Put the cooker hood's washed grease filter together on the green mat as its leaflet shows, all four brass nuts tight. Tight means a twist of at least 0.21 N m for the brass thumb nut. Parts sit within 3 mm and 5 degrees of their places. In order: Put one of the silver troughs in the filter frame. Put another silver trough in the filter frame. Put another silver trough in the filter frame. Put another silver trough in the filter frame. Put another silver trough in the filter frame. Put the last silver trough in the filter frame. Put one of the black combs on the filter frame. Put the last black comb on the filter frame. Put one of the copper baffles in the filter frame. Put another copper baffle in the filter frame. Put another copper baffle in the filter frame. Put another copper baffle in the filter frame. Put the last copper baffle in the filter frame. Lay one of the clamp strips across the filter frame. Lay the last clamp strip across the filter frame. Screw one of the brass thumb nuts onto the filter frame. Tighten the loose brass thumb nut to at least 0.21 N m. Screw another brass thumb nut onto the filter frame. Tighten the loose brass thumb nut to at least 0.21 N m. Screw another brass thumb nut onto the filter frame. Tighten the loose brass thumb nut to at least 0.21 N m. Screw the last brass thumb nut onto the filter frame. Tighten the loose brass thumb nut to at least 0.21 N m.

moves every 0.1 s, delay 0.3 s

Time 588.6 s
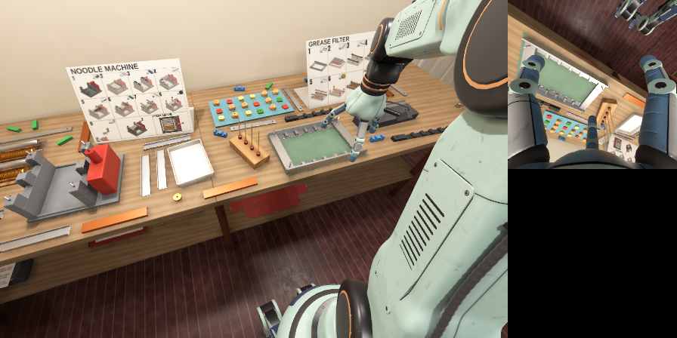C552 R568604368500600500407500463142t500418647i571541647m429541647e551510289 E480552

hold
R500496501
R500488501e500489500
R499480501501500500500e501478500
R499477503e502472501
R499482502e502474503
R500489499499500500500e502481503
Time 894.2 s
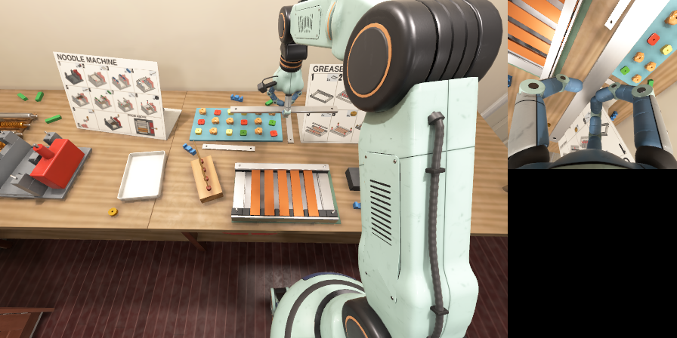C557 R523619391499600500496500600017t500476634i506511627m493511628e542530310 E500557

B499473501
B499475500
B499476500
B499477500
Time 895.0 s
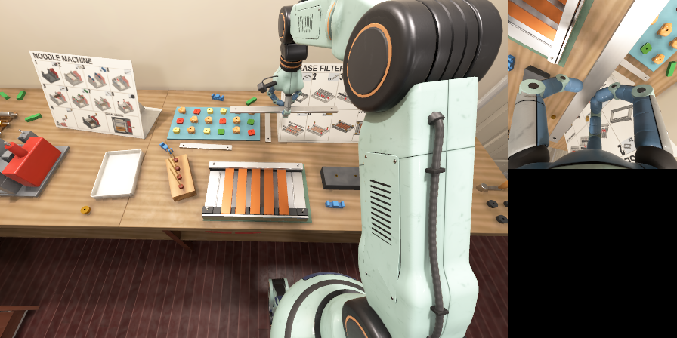C557 R523619391499600500496500600017t500476634i506511627m493511628e542530310 E500557

B499488500
B499490500
B500493500
B500495500
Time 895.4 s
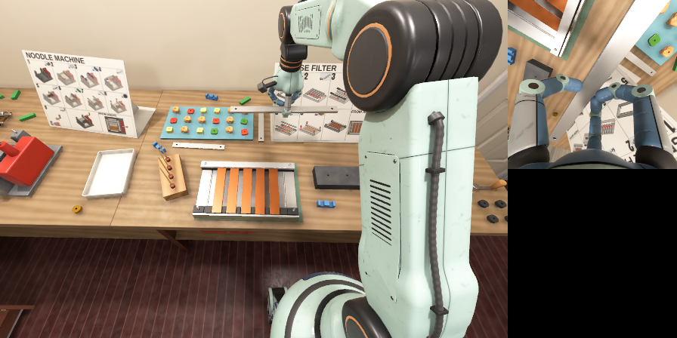C557 R523619391499600500496500600017t500476634i506511627m493511628e542530310 E500557

hold
hold
hold
hold
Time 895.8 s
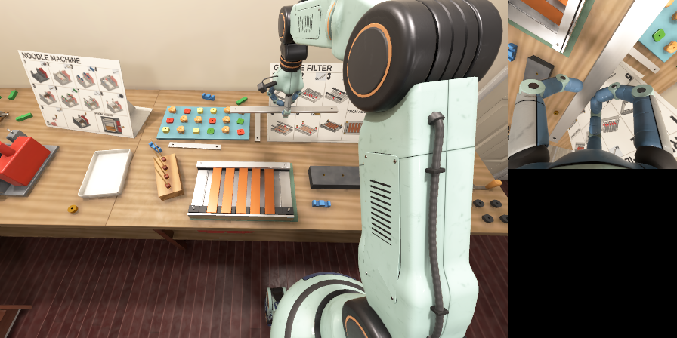C557 R523619391499600500496500600017t500476634i506511627m493511628e542530310 E500557

hold
R494504488
R487510475
R480515462
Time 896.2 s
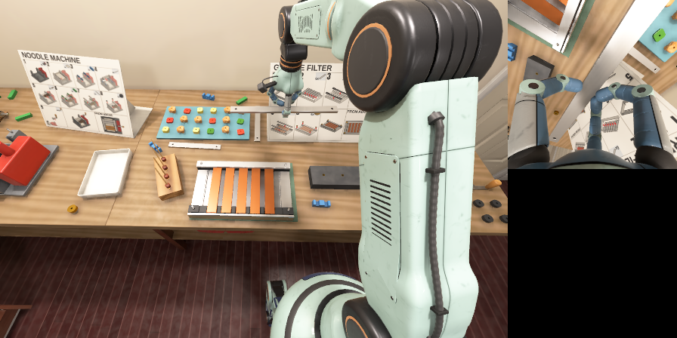C557 R523619391499600500496500600017t500476634i506511627m493511628e542530310 E500557

R476519454
R475520451499501500500
R475520450
R474519450
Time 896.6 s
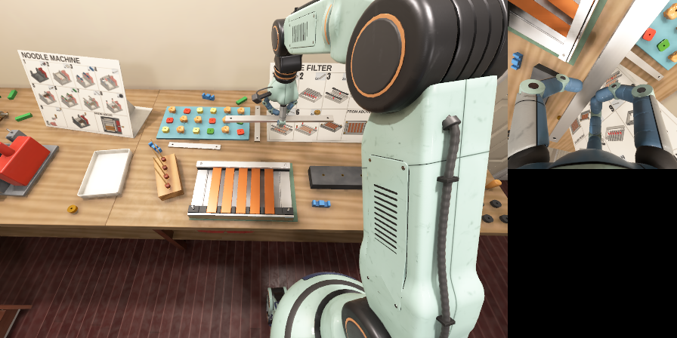C557 R518623381499600500496500600017t500476634i506511627m493511628e540525305 E500557

R474518450
R474519449
R474519449
R474519450499501500500
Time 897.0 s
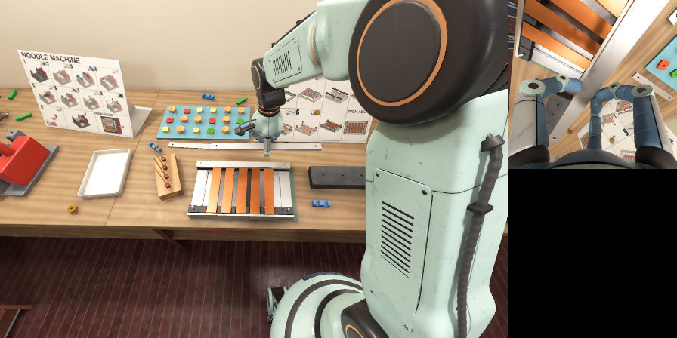C557 R507633359500600500497500600017t500476634i506511627m493511628e536519295 E500557

R475520452
R478524458
R482529464
R490529480498500501500
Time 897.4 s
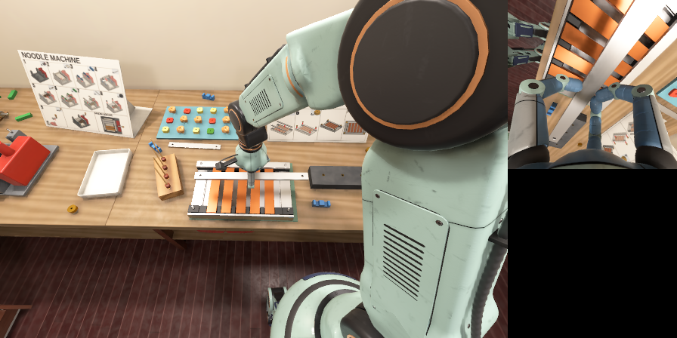C557 R496641337500600500498500600017t500476634i506511627m493511628e531516288 E500557

R496525494t500522486i488484484
R500515500
hold
hold
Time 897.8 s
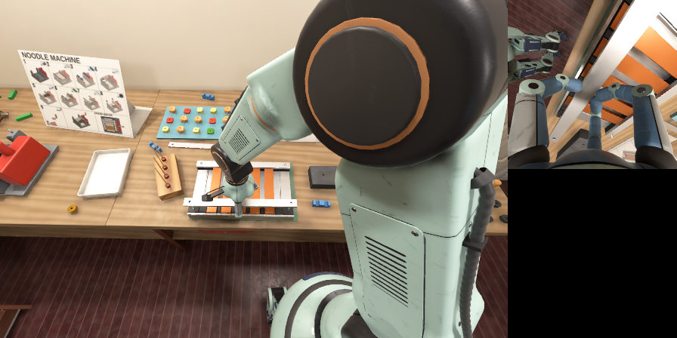C557 R489652322500600499498501600017t500476634i506511627m493511628e523519288 E500557

R500499500
hold
R500500502
R501501503500501500500
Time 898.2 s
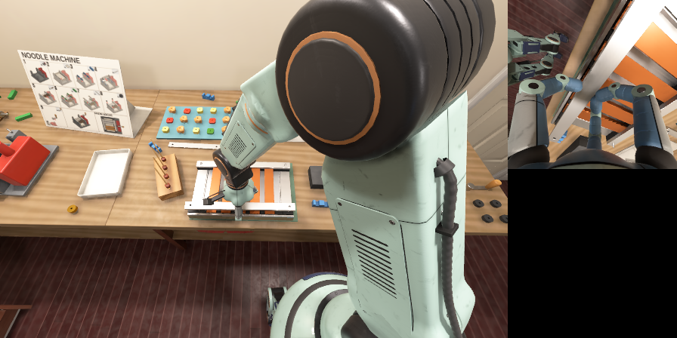C557 R489657321499600498498502600017t500476634i506511627m493511628e522521290 E500557

R501503502
R500503501
R500503500
R500503500
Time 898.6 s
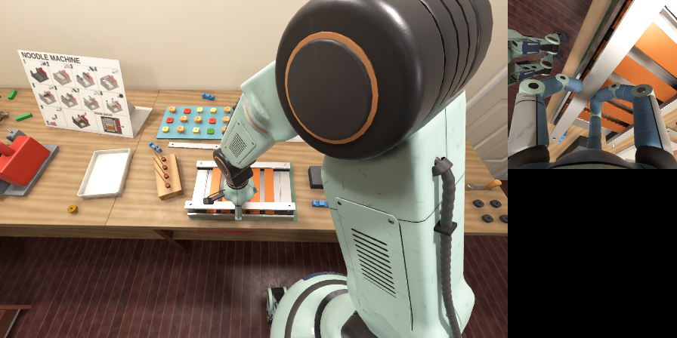C557 R489657322499600498499502600017t500476634i506511627m493511628e522521290 E500557

R500503500
R500502500
R500501500
hold
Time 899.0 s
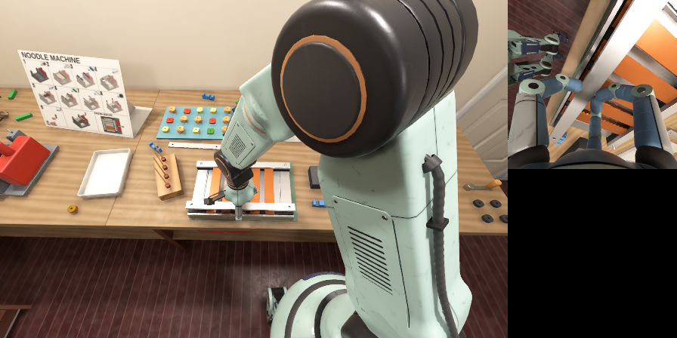C557 R489659322499600498499502600017t500476634i506511627m493511628e521522291 E500557

hold
R500499501
R501499502
R500500502
hold
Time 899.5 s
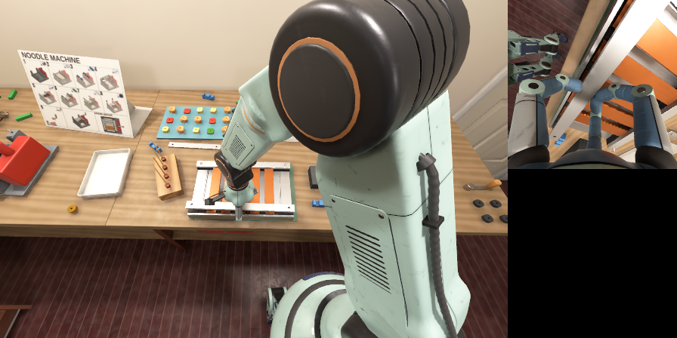C557 R489660322499600498499502600017t500476634i506511627m493511628e520522292 E500557

R499500499
R499500497
R500499496
R500500497
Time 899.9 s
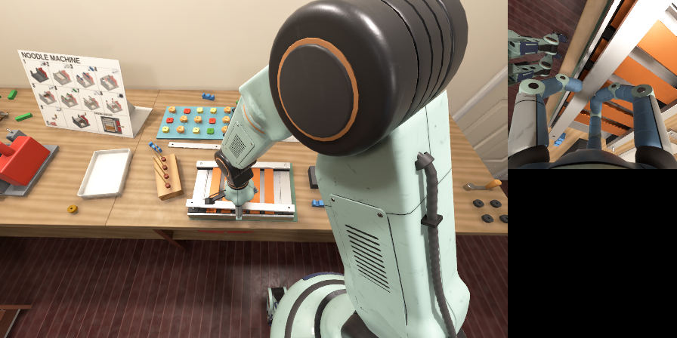C557 R489660323499600498499502600017t500476634i506511627m493511628e520523292 E500557

R501500499
hold
R500500501
R500500502
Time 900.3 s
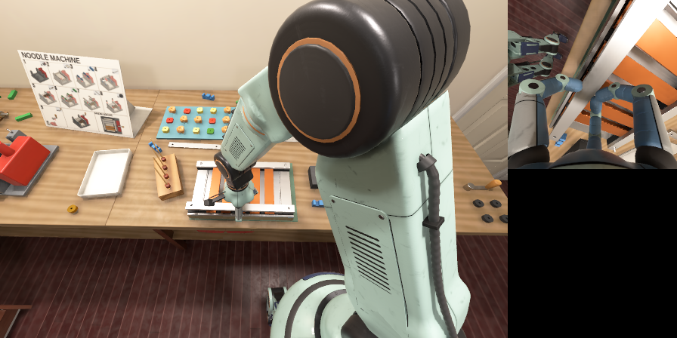C557 R489660322499600498499502600017t500476634i506511627m493511628e520522292 E500557

R500500502
Rm513485483
hold
hold
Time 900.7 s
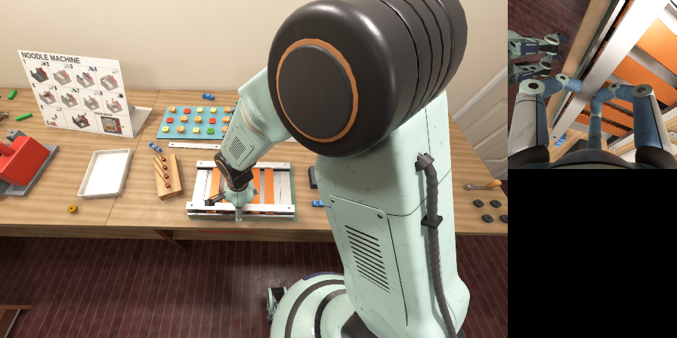C557 R489660322499600498499502600017t500476634i506511627m493511628e520523292 E500557

R500502500
R500504501
R500505501
R499504502
R499502501
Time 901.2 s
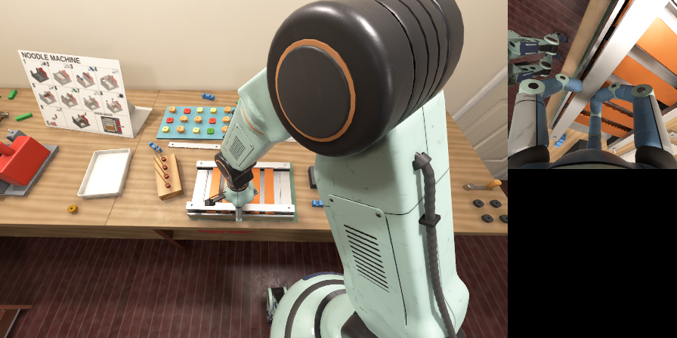C557 R489661322499600498499502600017t500476634i506511627m493511628e520523292 E500557

R499501500
R500501500
R501501499
R501502500i489484485m513486484
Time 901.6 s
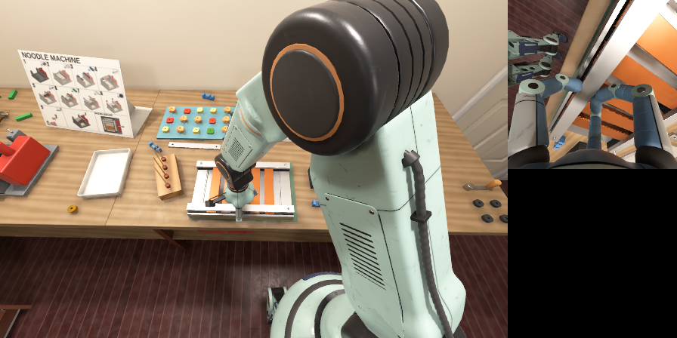C557 R489663322499600498499502600017t500475634i506510627m493510628e519524293 E500557

hold
R500501501
hold
hold
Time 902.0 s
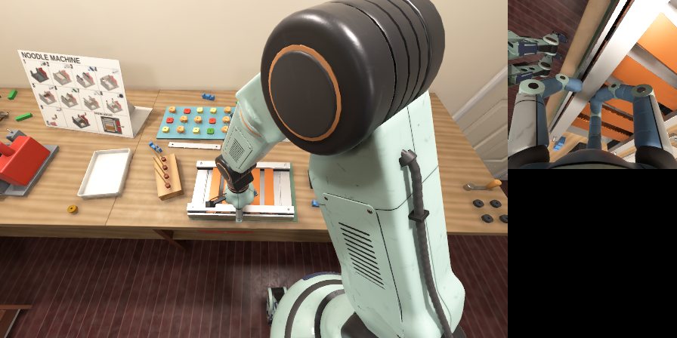C557 R489663322499600498499502600017t500476634i506511627m493510628e519524294 E500557

Rt500517489i490490489m511490488
Rt500506497i497495497m504496497
Rt500499500i501500500m499500500
Rt500497500i503501500m497501500
R499499500t500495499i504503500m495503500
R500497500t500496499i511504503m490504502
R500493500t500499499i512502504m489502504
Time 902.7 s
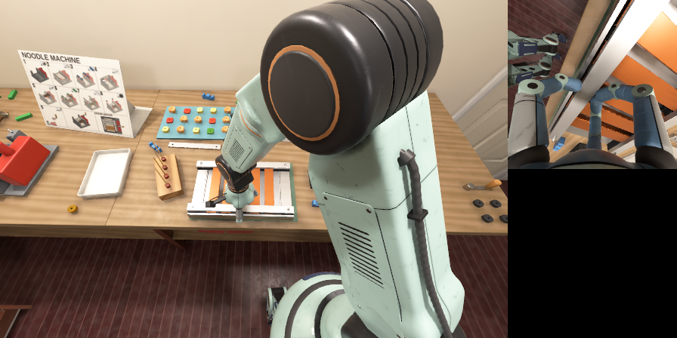C557 R489664322499600498499502600018t500474634i506511628m493510628e519524294 E500557

R500487500t500503500i510500504m491500504
R500478500t500504499i506500502m494500502
R500473499m497500501
R500473500i502500501
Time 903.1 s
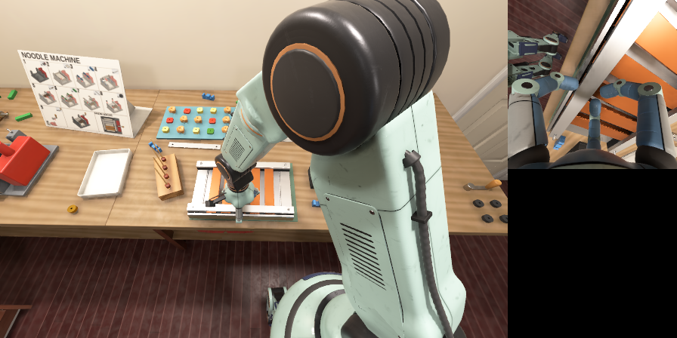C557 R489662322499600498499502600032t500470633i516513630m484513630e519524293 E500557

R500479500
R500488501
hold
R500500500
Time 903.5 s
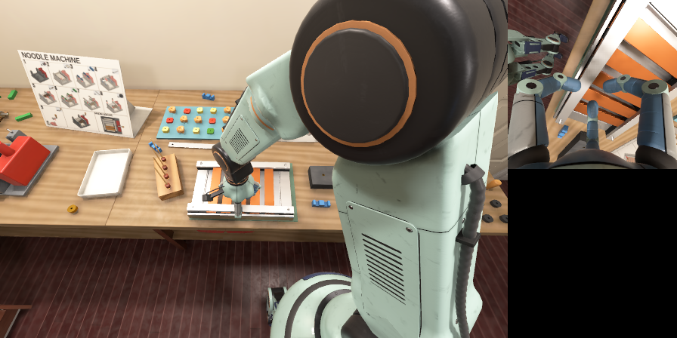C557 R489651322499600498499502600035t500473632i521513632m478513632e524518287 E500557

hold
R498500500t500505500i496497500m504497500
R486500500
R474501499t500505500i496497500
